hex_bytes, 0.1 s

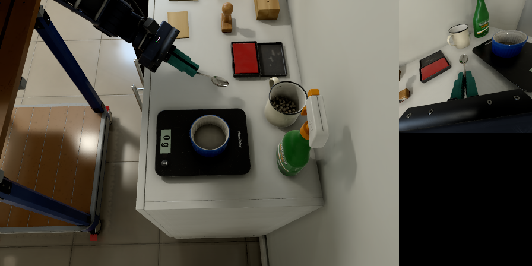R -27 620 445, 82 45 -36, -40 -1 -92, 6. Camera 679, -1 92 40, 100 2 0

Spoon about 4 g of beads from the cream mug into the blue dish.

8D68048248107167E9FFF
